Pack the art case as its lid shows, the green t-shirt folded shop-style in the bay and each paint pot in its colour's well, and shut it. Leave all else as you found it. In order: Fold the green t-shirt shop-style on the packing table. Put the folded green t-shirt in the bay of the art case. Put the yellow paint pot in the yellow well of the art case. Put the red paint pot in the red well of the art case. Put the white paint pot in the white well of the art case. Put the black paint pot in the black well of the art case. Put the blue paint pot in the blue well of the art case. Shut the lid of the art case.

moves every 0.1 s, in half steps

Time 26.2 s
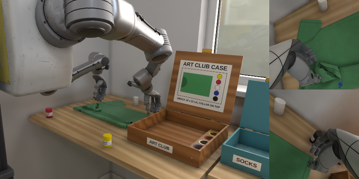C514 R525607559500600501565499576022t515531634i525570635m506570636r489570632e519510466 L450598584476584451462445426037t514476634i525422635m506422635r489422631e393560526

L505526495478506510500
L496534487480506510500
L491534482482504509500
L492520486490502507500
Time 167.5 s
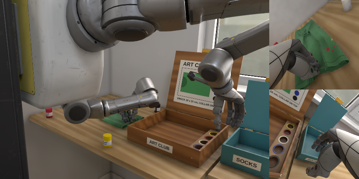C514 R576572430500600501582500557055t513515634i525587635m506587635r489587632e589476350 L496611537498600504572504431000t517461635i525447635m507447636r489448632e441574470

Lt502485495
Lt502486496
L494500500t501486496
L494486500t501486496
L494474502501500502500t501486496
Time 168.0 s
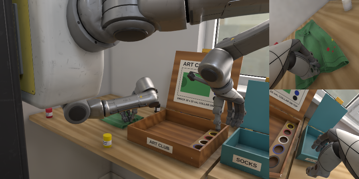C514 R576572430500600501582500557055t513515634i525587635m506587635r489587632e589476350 L495610537497600503572504431000t517460635i525447635m506447636r489448632e441574470

L496468501t501487496
L494468502503500503500t501487495e514494498
L493466504t501487495e520494488
L491468507503500503500t501487496e520494488
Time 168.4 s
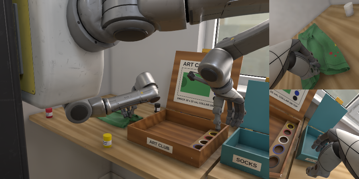C514 R576572430500600501582500557055t513515634i525587635m506587635r489587632e589476350 L495603538496600505572506431000t517460635i525447635m506448635r489448632e443573470

L490470507t501487496e518494489
L491476505503500503500t501487496e514494492
Lt501487496
L496496501t501487496
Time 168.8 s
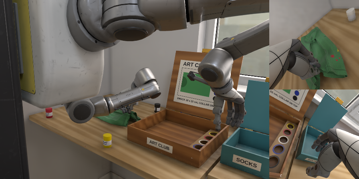C514 R576572430500600501582500557055t513515634i525587635m506587635r489587632e589476350 L493599539494600506572509431000t517460635i525447635m506448635r489448632e446572468

Lt501487496
Lt501487496
Lt501487496
L494492502t501487496
L488470510t501487496e515494496
L482450517t501487496e525490493
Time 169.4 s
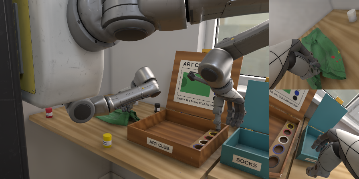C514 R576572430500600501582500557055t513515634i525587635m506587635r489587632e589476350 L492596540494600507572509431000t517460635i525447635m506448635r489448632e446572467

L478444519t501487496e524488497
L475446522t501487496e519488503
L471450523t501487496e516490506
L468454526499500498500t501487496e511490511
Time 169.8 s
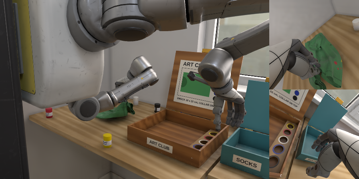C514 R576572430500600501582500557055t513515634i525587635m506587635r489587632e589476350 L487585545494600506571509431000t517460635i525447635m506448635r489448632e450570467

L464456529t501487496e509490516
L463458531498500499500t501487496e508488523
L462462534498500499500t501487496e505488526
L460466534498498499500t501487496e502488529
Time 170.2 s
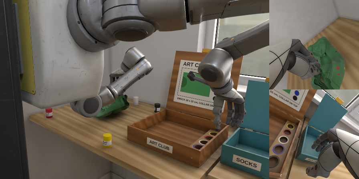C514 R576572430500600501582500557055t513515634i525587635m506587635r489587632e589476350 L480576551496600504572506430000t517460635i525447635m506448635r489448632e451568471

L458472535497498497500t501487496e496490530
L454478538497500497500t501487496
L453484540497500497500t501487496
L453490540496500495500t501487496
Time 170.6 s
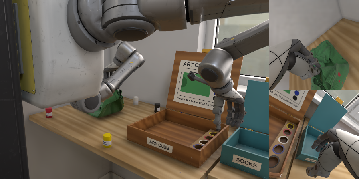C514 R576572430500600501582500557055t513515634i525587635m506587635r489587632e589476350 L471571560498600502572502431000t517460635i525447635m506448635r489448632e449567478

L451492541496500493500t501487496
L449492541494500493500t501487496
L448494544494500493500t501487496
L454498538496500493500t501487496
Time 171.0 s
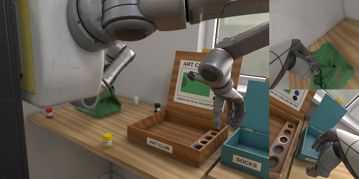C514 R576572430500600501582500557055t513515634i525587635m506587635r489587632e589476350 L461570569504600497572495431000t517460635i525447635m506448635r489448632e445565485

L472500520t501487496
L491498505t501487496
Lt501487495
Lt501487495
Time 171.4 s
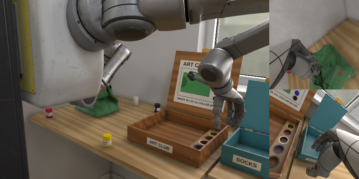C514 R576572430500600501582500557055t513515634i525587635m506587635r489587632e589476350 L458570571506600496572493431000t517460635i525447635m506448635r489448632e444565487

Lt501487496
Lt501486496
Lt501486496
Lt501486496
Lt501487496
Lt501487495
L491500505498500499500t501487495
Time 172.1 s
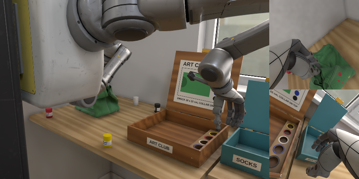C514 R576572430500600501582500557055t513515634i525587635m506587635r489587632e589476350 L458570571505600496572494431000t517460635i525447635m506448635r489448632e444565487

L473502524495500497500t501487495
L454504542494500493500t501486496
L447510550493500491500t501486496
L447516548493500491500t501486496e469488538
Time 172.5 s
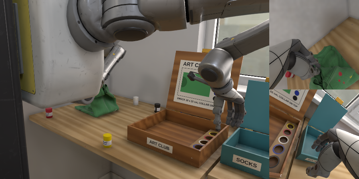C514 R576572430500600501582500557055t513515634i525587635m506587635r489587632e589476350 L450572579509599492572488431000t517460635i525447635m506448635r489448632e441563493

L450518543493500491500t501486496
L451522539493500491500t501486496
L454528536493500491500t501487495
L458536535493500491500t501487495
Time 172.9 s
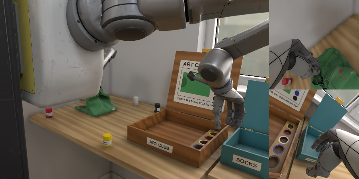C514 R576572430500600501582500557055t513515634i525587635m506587635r489587632e589476350 L441577587516598486570479432000t517460635i525447635m506448635r489448632e434561499

L458544535493500491500t501487495
L463544531496500493500t501486496
L478526517499500496500t501486496
Lt501486496
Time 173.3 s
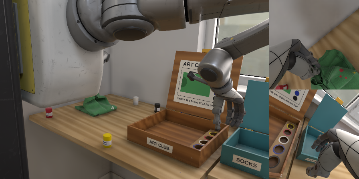C514 R576572430500600501582500557055t513515634i525587635m506587635r489587632e589476350 L434586594520596481569472433000t517460635i525447635m506448635r489448632e430560503

Lt501487496
Lt501487496
Lt501487495
Lt501487495
Lt501487496
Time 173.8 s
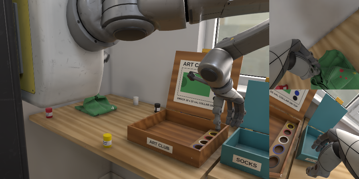C514 R576572430500600501582500557055t513515634i525587635m506587635r489587632e589476350 L434586594520596482569473433000t517460635i525447635m506448635r489448632e430560502

Lt501487496
L498498499t501487496
Lt501487496
Lt501487496
Lt501487496
L498500501499500498500t501487496
L491512505497500497500t501487496
L486524508494500493500t501487496
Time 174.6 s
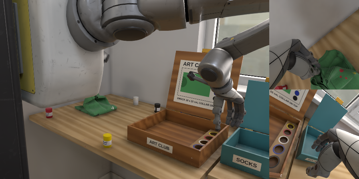C514 R576572430500600501582500557055t513515634i525587635m506587635r489587632e589476350 L433587594521596481569471433000t517460635i525447635m506448635r489448632e429560503

L482530509494500493500t501487496
L484532509494500493500t501487496
L484532509494500493500t501487496
L488530508493500491500t501487496
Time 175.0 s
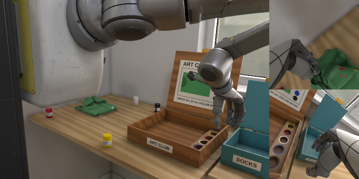C514 R576572430500600501582500557055t513515634i525587635m506587635r489587632e589476350 L430594596526593476567464435000t517460635i525447635m506448635r489448632e427559505

L490530507494500493500t501487496
L490530507496500495500t501487496
L490530507496498495500t501487496
L491530505496498493500t501487496
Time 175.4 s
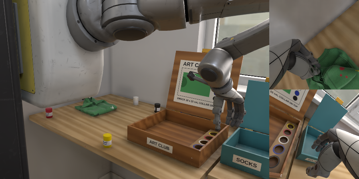C514 R576572430500600501582500557055t513515634i525587635m506587635r489587632e589476350 L428601598531591472566458437000t517460635i525447635m506448635r489448632e425557507

L494518502t501487496
Lt501487496
Lt501487496
Lt501487496
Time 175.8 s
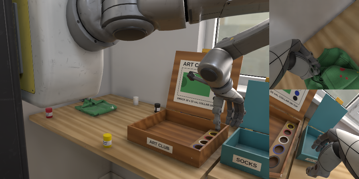C514 R576572430500600501582500557055t513515634i525587635m506587635r489587632e589476350 L428604598533590471565456438000t517460635i525447635m506448635r489448632e424557508

Lt501487496
Lt501487496
L498498501t501489496i498505498m500501499r500498500
Lt500500499i500494501m500491501r500489501
L498494501t498511499i500483501m500484500r500483500
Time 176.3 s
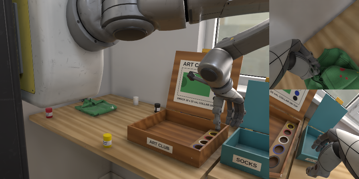C514 R576572430500600501582500557055t513515634i525587635m506587635r489587632e589476350 L428604598533590471565456438000t517459634i525445636m506446635r489445632e424557508

L498492501t497516500i501481501m500482500r500480501
L496492501i500482500m500486499r500488499
L496492501i499491499m500490500r500491499
L496490501
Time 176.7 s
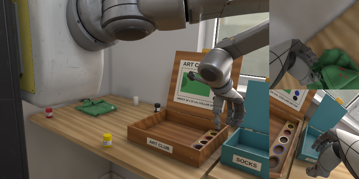C514 R576572430500600501582500557055t513515634i525587635m506587635r489587632e589476350 L428603599533590471565456438032t514474634i525425636m506426635r489426631e424556508

L496488501
L496490499
hold
hold
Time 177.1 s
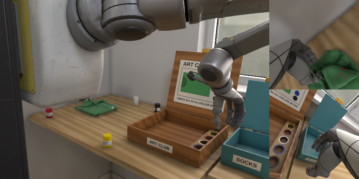C514 R576572430500600501582500557055t513515634i525587635m506587635r489587632e589476350 L427601599533590471565456438035t514475634i524424635m506424635r489423631e424556509

hold
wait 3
L501476498506500507500r500499500
L505456496512500513500
L509458493513500515500
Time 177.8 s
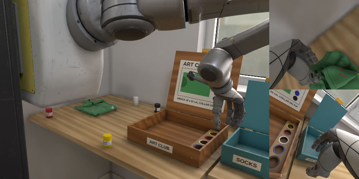C514 R576572430500600501582500557055t513515634i525587635m506587635r489587632e589476350 L427597599528593475567463436035t514475634i524424635m506424635r489423631e425557507

L510472493513502515500
L510484493514502515500
L510492493514502513500
L514498490514502513500
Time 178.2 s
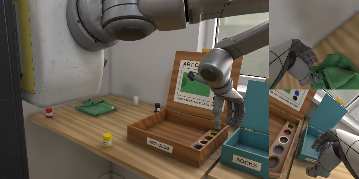C514 R576572430500600501582500557055t513515634i525587635m506587635r489587632e589476350 L429592599517597485570477432035t514475634i524424635m506424635r489422631e427560503

L518498489514502515500
L519498486513502515500
L519496484514502515500
L519498484514502515500
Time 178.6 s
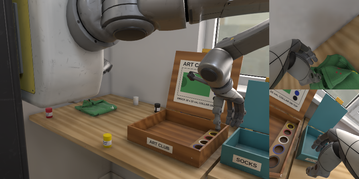C514 R576572430500600501582500557055t513515634i525587635m506587635r489587632e589476350 L433592597506600495570493429035t514475634i524424635m506424635r489422631e428565497

L521500486514502513500
L522500488514502513500
L521500486514502515500
L519498484514502515500
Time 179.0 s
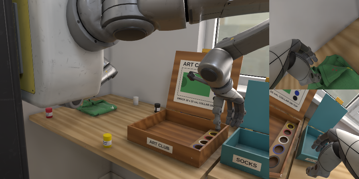C514 R576572430500600501582500557055t513515634i525587635m506587635r489587632e589476350 L437592594495600506569508428035t514475634i524424635m506424635r489422631e429568492

L519498486514504513500
L518502489514504513500e492512488
L518502489514502513500e482510495
L517504487514502513500e477508498
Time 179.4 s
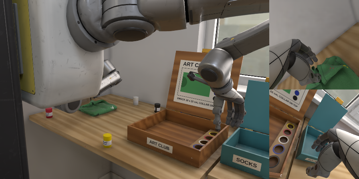C514 R576572430500600501582500557055t513515634i525587635m506587635r489587632e589476350 L442591592485597517566523428035t514475634i524424635m506424635r489422631e426571488

L517508487514504513500e482508495
L517508487514504513500e484506496
L517512487514502513500e481504499
L516516489516502512500e485504498
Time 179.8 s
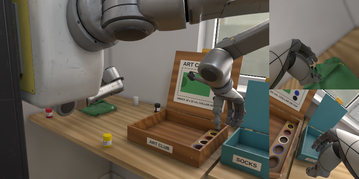C514 R576572430500600501582500557055t513515634i525587635m506587635r489587632e589476350 L446593590475593528561537430035t514475634i524424635m506424635r489422631e422573487

L512518492514504513500
L507522496511504511500
L502528499510502507500
L490530509507502504500
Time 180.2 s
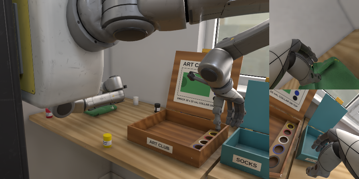C514 R576572430500600501582500557055t513515634i525587635m506587635r489587632e589476350 L448598590468587537556549433035t514475634i524424635m506424635r489422631e420574485

L480528518
L483516515
hold
hold
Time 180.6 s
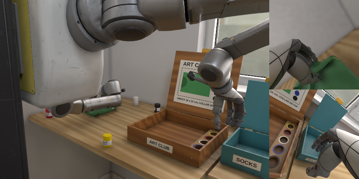C514 R576572430500600501582500557055t513515634i525587635m506587635r489587632e589476350 L445602592468586539555550434035t514475634i524424635m506424635r489422631e419574486

hold
hold
L498500499
Lt500498500i500501500m500501500r500501500
L496500501t501494500i500505500m500505500r500505500
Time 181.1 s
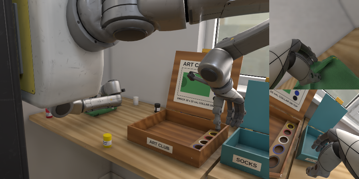C514 R576572430500600501582500557055t513515634i525587635m506587635r489587632e589476350 L445602592468586539555550434034t514474634i524424635m506424635r489423631e419574486

L494500502
L494500502t501495500i500505500m500505500r500505500
L496502501t501496500i500505500m500505500r500505500
L494502502t501496500i500505500m500505500r500505500
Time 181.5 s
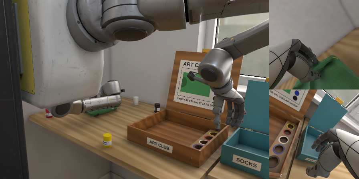C514 R576572430500600501582500557055t513515634i525587635m506587635r489587632e589476350 L444602593468586539555550434020t516468634i524431635m506431635r489430631e418574486

L494502502t501496500i500505500m500505500r500505500
L494502502t501496500i500505500m500505500r500505500
L494500502t501496500i500505500m500505500r500505500
L494500502t501496500i500505500m500505500r500505500
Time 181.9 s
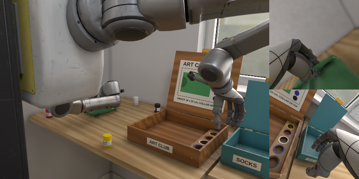C514 R576572430500600501582500557055t513515634i525587635m506587635r489587632e589476350 L444603593468586539555550434009t516463634i524437636m506437635r489436631e418574487

Lt501496500i500505500m500505500r500505500
Lt501496500i500505500m500505500r500505500
Lt501496500i500506500m500505500r500505500
Lt501496500i500506500m500505500r500505500
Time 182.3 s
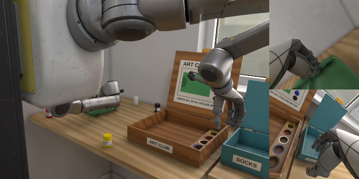C514 R576572430500600501582500557055t513515634i525587635m506587635r489587632e589476350 L443603593468586539555550434001t517460635i525443636m506443636r489442631e418574487

Lt501495500i500507499m500506500r500505500
Lt501493499m500506499r500505500
Lt501495499i500504499m500502499r500504500
Lt501489497i499506498m500504498
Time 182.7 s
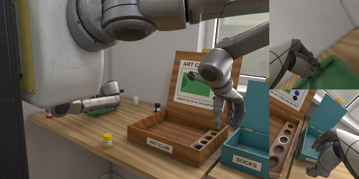C514 R576572430500600501582500557055t513515634i525587635m506587635r489587632e589476350 L443603593468586539555550434000t517460636i526445636m507445637r489448631e418574487

Lt502485495i498509497m500505497
Lt502484495i497509497m500506497
L499488502493500498500t502484495
L496474507485500492500t502484495m499506497
L495466512482498488500t502484495
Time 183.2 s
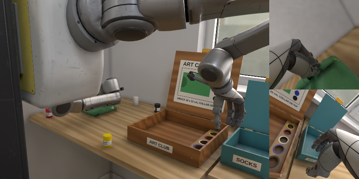C514 R576572430500600501582500557055t513515634i525587635m506587635r489587632e589476350 L443601594470589534557545431000t517460636i525446636m507445637r489448631e419573488

L495468512480498489500t502484495
L495474512481500491500t502484495
L496478514481500491500t502484495
L495482518479500491500t502484495
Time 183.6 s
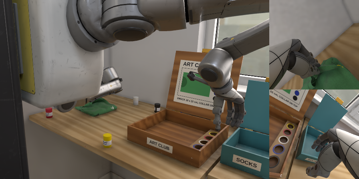C514 R576572430500600501582500557055t513515634i525587635m506587635r489587632e589476350 L443596597477595520560530426000t517460636i525446635m507445636r489448631e422570492

L495484520479500491500t502484495
L495486520479500491500t502484495
L494486522479500491500t502484495
L493488527479502491500t502484495
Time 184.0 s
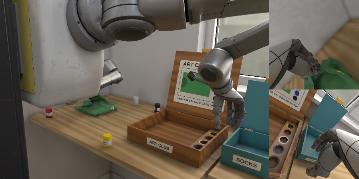C514 R576572430500600501582500557055t513515634i525587635m506587635r489587632e589476350 L442594601484599504561514422000t517460636i525446635m507446636r489448631e426563500

L492492529481502493500t502484495
L493496521486500496500t502484495
L496496507495500497500t502484495
Lt502484495
